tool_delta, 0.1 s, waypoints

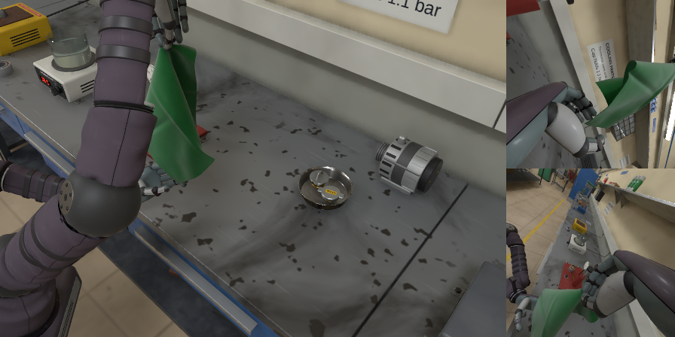R -161 357 727, -7 99 12, -48 -14 87, 0, tips 15 35 139, 21 49 140, 4 48 140, -13 44 136, -27 47 121. L -188 680 692, 80 -41 -45, -46 8 -89, 37, tips 15 -16 139, 21 -68 140, 4 -68 140, -13 -69 136, -27 -72 121. Camera 856, 0 68 73, 100 0 0

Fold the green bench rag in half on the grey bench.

R500499500500500501500t500503499i500499499m500499500r500502500l500501500 L500500509500501500499t500499500i500500500m500500500r500500500l500500500
